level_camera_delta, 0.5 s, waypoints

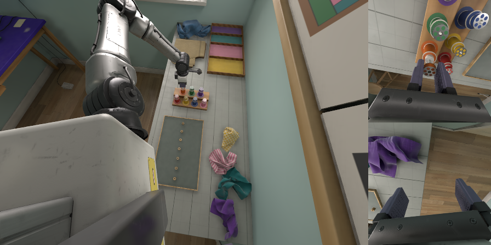R 194 666 -345, 0 100 0, 20 0 -98, 94. L -8 673 536, 0 100 0, -6 0 -100, 24. Head 79 69. Camera 815, 0 93 36, 100 0 0

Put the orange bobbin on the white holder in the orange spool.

R500500500 L500518501500500500515
